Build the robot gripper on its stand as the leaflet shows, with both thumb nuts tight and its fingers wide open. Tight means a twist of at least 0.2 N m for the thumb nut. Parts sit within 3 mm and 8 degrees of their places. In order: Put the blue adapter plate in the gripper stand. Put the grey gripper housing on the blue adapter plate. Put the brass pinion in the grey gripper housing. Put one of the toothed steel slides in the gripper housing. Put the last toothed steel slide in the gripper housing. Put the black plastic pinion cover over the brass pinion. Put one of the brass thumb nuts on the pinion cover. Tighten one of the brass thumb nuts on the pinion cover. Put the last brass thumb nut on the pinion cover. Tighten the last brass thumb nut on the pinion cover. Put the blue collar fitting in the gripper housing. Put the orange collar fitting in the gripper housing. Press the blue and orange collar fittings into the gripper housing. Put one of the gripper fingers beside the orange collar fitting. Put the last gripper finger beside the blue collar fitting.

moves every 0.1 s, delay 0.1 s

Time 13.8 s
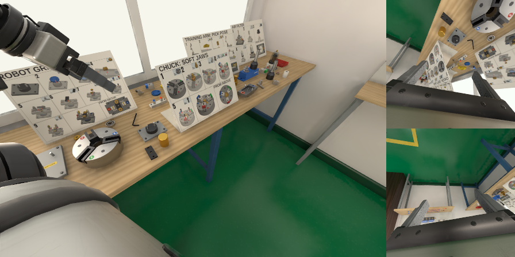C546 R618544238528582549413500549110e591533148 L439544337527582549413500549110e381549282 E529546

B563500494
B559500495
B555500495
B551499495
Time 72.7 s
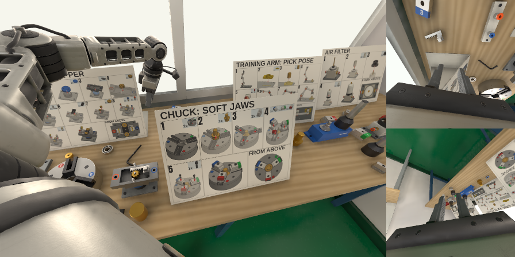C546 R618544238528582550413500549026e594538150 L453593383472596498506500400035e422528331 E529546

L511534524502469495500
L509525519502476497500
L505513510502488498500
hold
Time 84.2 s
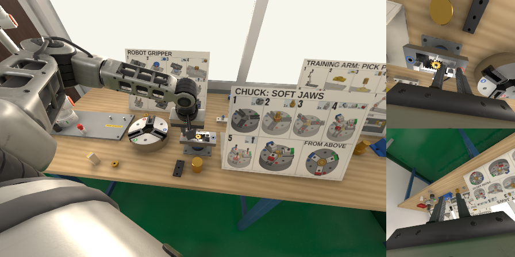C546 R618544238528582550413500549026e594538150 L495605348503598521401500511026e425531333 E529546

L500491499500502500500
L499481494499511501500
L497473488497521501500
L495479483496529502500
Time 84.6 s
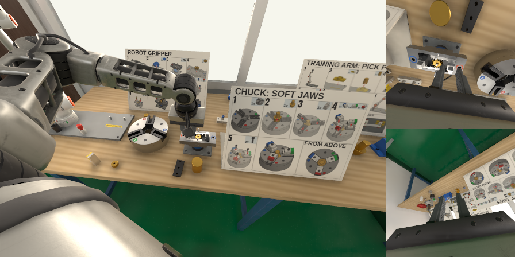C546 R618544238528582550413500549026e594538150 L495601347503598520402500519026e423529332 E529546

L493490480496535502500
L493496480496538502500e486496493
L493499479496538503500e490496495
L492506479497538504500e494501497
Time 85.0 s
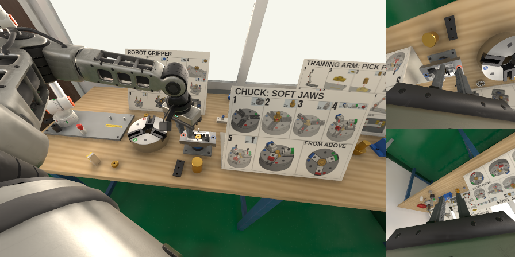C546 R618544238528582550413500549026e594538150 L492594339509599511424500564026e417526329 E529546

L492514479497538505500e499504500
L491523480498537505500e502506501
L491531480499538504500
L491539480499538504500
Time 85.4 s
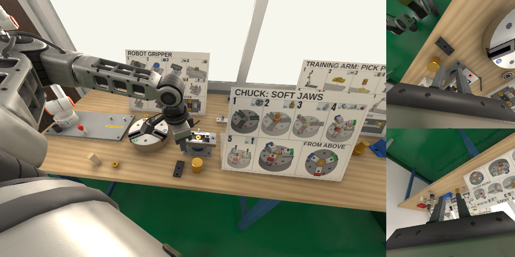C546 R618545238528582550413500549026e593538150 L489601330505600502471499596026e416529329 E529546

L492541481499535505500
L495526489500521503500
hold
L500500500500501500500
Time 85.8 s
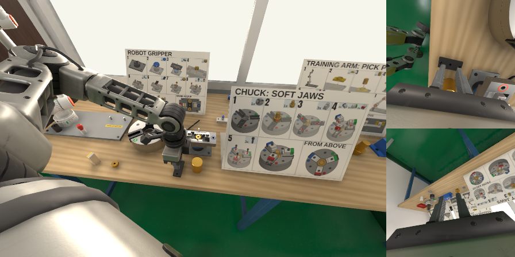C546 R618544238528582550413500549026e593538150 L485616322500600500519500598026e419534330 E529546

L500500500
L500500500
L500501500500499500540
L500507500500499500540
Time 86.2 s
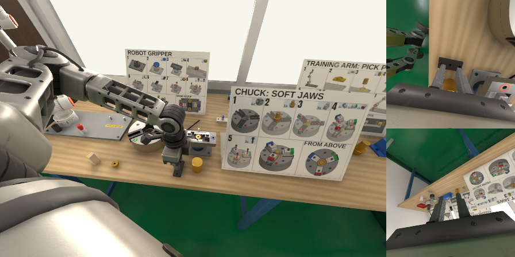C546 R618544238528582550413500549026e593538150 L485616322500600500520500598026e419534330 E529546

L501513499500499500537
L501510499500499500500
L500505500
L500508501
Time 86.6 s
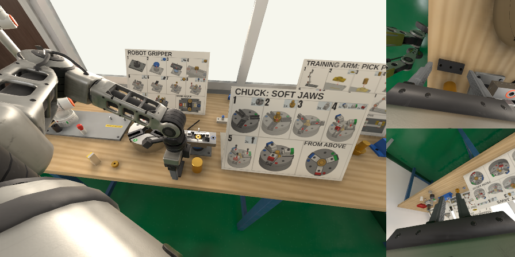C546 R618544238528582550413500549026e593538150 L486620322500600500519500598084e420536330 E529546

L500513500
L500510500
hold
hold
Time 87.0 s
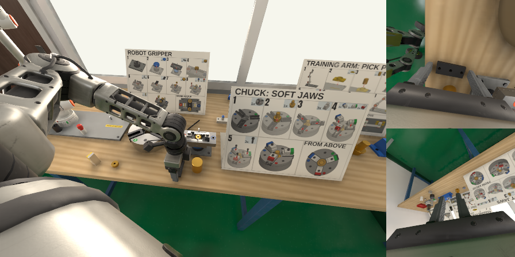C546 R618544238528582550413500549026e593538150 L486624322500600500518500598084e421538331 E529546

hold
L500500500500500500460
L500500500500500500460
L500500500500500500460
L500500500500500500490
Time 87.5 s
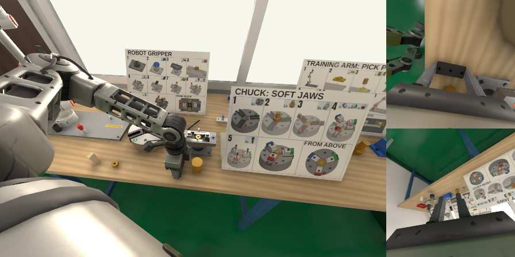C546 R618544238528582550413500549026e593538150 L486624322500600500518500598065e421538331 E529546

L500500500500500500490
L500500500500500500490
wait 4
L500496500e502495501
L500489500
L503468503
L506448508500499500500
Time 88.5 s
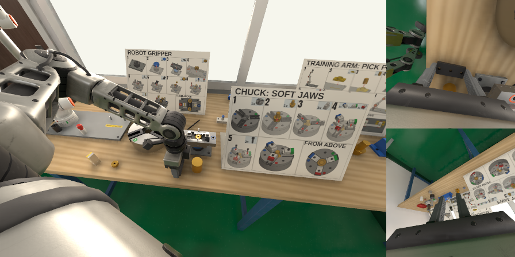C546 R618544238528582550413500549026e593538150 L486620322500600500518500598065e421536331 E529546

L510442514
L516448522500498501500
L525468534500497501500e522484509
L532490543500497500500e532492512
